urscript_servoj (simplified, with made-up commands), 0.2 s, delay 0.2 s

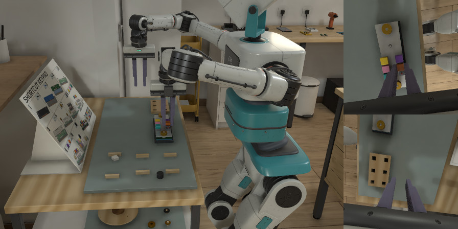R joints 108 50 -97 97 -77 96 -43, 471 -263 134, 0 0 -100, 100 0 0, 26. L joints 107 11 -101 104 -76 79 -1, 369 -11 64, 0 0 -100, -100 1 0, 18. Torso joints 328. Base. Camera 460 1183 653, -8 -90 -42, -100 8 1
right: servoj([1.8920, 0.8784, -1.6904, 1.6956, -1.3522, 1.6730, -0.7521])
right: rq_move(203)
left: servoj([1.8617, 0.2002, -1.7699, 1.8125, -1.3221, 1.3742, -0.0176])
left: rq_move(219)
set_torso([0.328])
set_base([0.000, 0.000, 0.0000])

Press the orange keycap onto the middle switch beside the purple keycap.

left: servoj([1.8577, 0.1954, -1.7728, 1.8070, -1.3255, 1.3719, -0.0183])
left: rq_move(229)
